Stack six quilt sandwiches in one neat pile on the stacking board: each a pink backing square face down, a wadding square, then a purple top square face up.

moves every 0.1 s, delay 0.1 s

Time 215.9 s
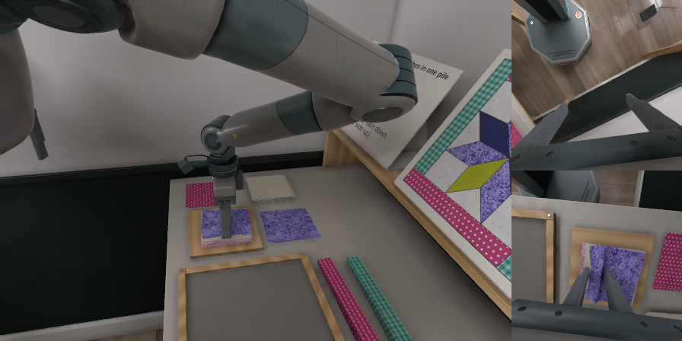C531 R482645415501600500488500599034e548538378 L350605442500600499401501516128e282568401

R500496498
R499492499
R500484499
R500479498
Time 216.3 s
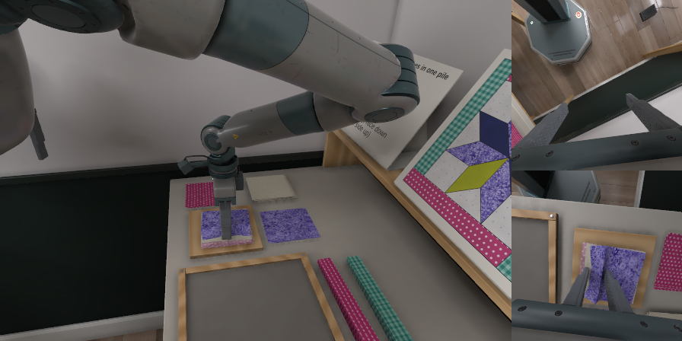C531 R482644415501600500488500599034e549537377 L350605442500600499401501516128e282568401

R500482498
hold
hold
hold
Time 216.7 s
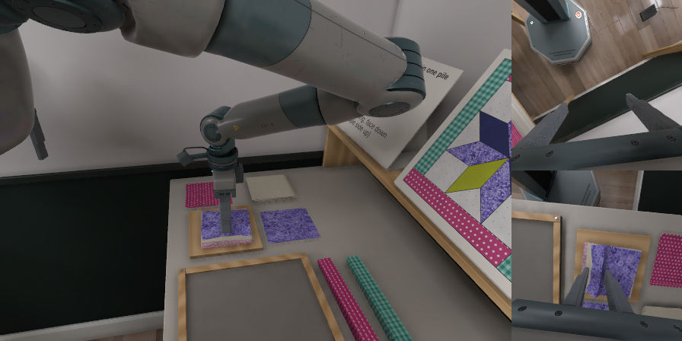C531 R482639415501600500488500599034e550535377 L350604442500600499401501516128e282568401

hold
R499503506500500500505
R498508512500501500500
R498513512
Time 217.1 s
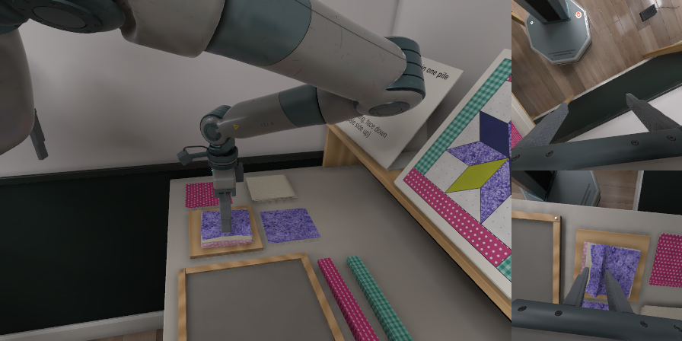C531 R482640416501600500488500599039e549536378 L350604442500600499401501516128e282568401

R499516509500501500497
R500512504
R500507501501500500500
hold
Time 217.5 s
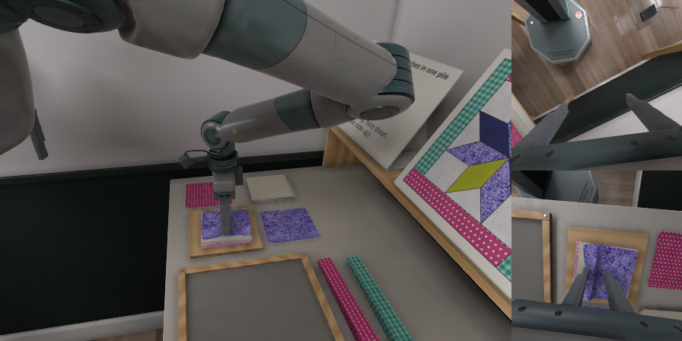C531 R482644419501600500489500599036e547538379 L350605442500600499401501516128e282568401

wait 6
R500500499
hold
hold
R500500499
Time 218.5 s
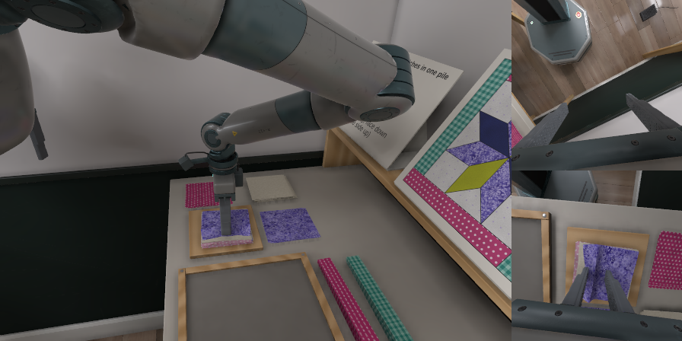C531 R482645418501600501489499599036e547538379 L350605442500600499401501516128e282568401

R500501499
hold
hold
R500500500
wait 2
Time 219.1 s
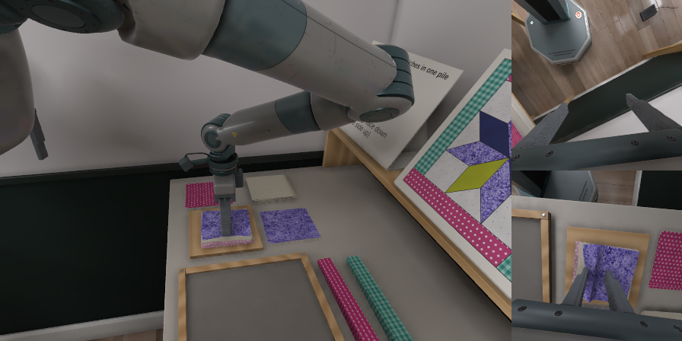C531 R482645419501600501489499599036e547539379 L350605442500600499401501516128e282568401

R500500499
R500501499
hold
R500501500
R500499499
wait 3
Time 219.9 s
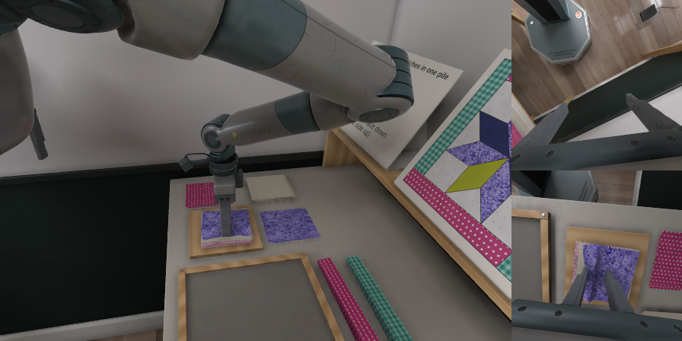C531 R482645418501600501489499599036e547539379 L350605442500600499401501516128e282568401

hold
hold
R500500500
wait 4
R500500498500500500504
R500500497500500500507
hold
R501501496500500500504
